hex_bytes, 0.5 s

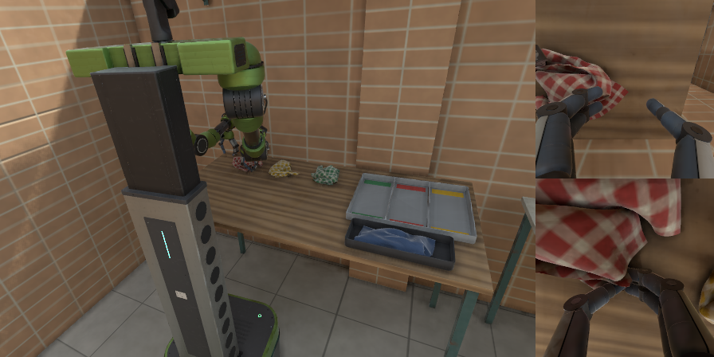R -158 757 1556, 2 100 0, 100 -2 -9, 0, tips 0 -5 141, 12 7 144, -12 6 144. L -284 690 1669, 0 100 0, -85 0 52, 60, tips 0 39 145, 12 -38 146, -12 -38 146. Base. Camera 771, -4 47 88, 100 8 0

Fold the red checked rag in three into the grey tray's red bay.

7CB81E73281D803874FEC80081B7F38007F3803800800800800800800800800800852800800800800800800800800800800800800
